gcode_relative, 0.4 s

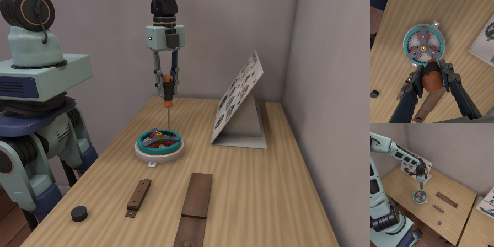R 396 68 220, 0 0 -100, 71 70 0, 31. Base. Camera 600 -701 466, -17 89 -42, 98 19 -1

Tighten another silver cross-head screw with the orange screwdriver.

G91 G1 X-1.3 Y-3.2 Z0.3 A-0.1 B-0.1 C47.7 S20.1
